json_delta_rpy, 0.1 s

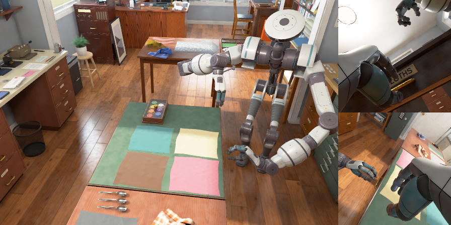R 642 -248 984, -1 0 -100, 94 34 0, 34, tips 21 31 153, 30 85 154, 6 85 154. L 791 -100 714, 30 -92 -27, -8 25 -96, 34, tips 21 -31 153, 30 -85 155, 6 -85 155. Base. Camera 2082 96 1849, -75 -37 -55, -44 90 0

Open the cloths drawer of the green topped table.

{"left": {"position": {"x": 3.2, "y": -7.1, "z": -1.0}, "grip": 0.28}}
